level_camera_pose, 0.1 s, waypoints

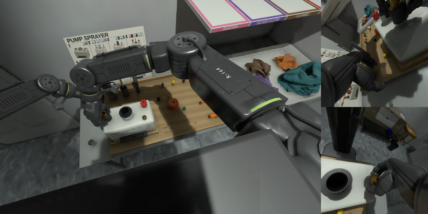R -221 486 221, 9 97 23, -31 25 -92, 28, tips 12 19 104, 20 59 105, 5 60 105, -8 34 49, -18 34 44. L -319 551 324, 0 100 0, -90 0 -43, 49, tips 12 -8 104, 20 -69 105, 5 -70 105, -8 -34 55, -18 -33 50. Base. Head -15 61. Camera 682, 0 88 48, 100 0 0
R445621305509597523469525408028t500500500i500500500m500500500r500500500l500500500 L420638331500600500410500457049t500500500i500500500m500500500r500500500l500500500 B500500500 E500500

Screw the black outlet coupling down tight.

R444621305522597510412524460014t503521494i499490498m500489497r500501499l500500499 L420638331501600501410501457049l501500499 B500500499 E502495
